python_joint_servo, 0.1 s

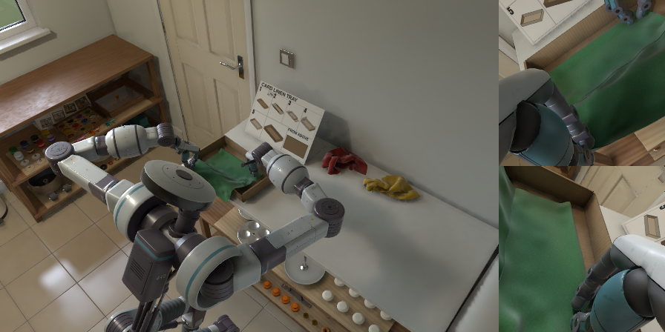R joints 119 15 -90 96 69 -54 24, 699 243 824, 0 0 -100, 47 88 0, 4, tips 21 46 153, 30 70 154, 6 70 154. L joints 115 105 -81 135 78 -64 31, 483 470 878, -17 1 -98, -98 4 17, 0, tips 21 -45 154, 30 -63 155, 6 -62 154. Torso joints 306. Base. Camera -260 -816 2293, 47 53 -71, 71 -70 -6
right.servo_j([2.069, 0.260, -1.575, 1.679, 1.212, -0.946, 0.422])
right.gripper.move(0.004)
right.move_thumb(0.021, 0.046, 0.153)
right.move_index(0.030, 0.070, 0.154)
right.move_middle(0.006, 0.070, 0.154)
left.servo_j([2.011, 1.830, -1.416, 2.349, 1.359, -1.122, 0.539])
left.gripper.move(0.000)
left.move_thumb(0.021, -0.045, 0.154)
left.move_index(0.030, -0.063, 0.155)
left.move_middle(0.006, -0.062, 0.154)
torso.move(0.306)
base.move(0.000, 0.000, 0.000)

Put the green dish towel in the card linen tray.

right.servo_j([2.068, 0.260, -1.576, 1.677, 1.210, -0.945, 0.421])
right.gripper.move(0.003)
right.move_thumb(0.021, 0.047, 0.152)
right.move_index(0.030, 0.068, 0.154)
right.move_middle(0.006, 0.069, 0.154)
left.move_thumb(0.023, -0.066, 0.147)
left.move_index(0.029, -0.049, 0.150)
left.move_middle(0.006, -0.056, 0.151)
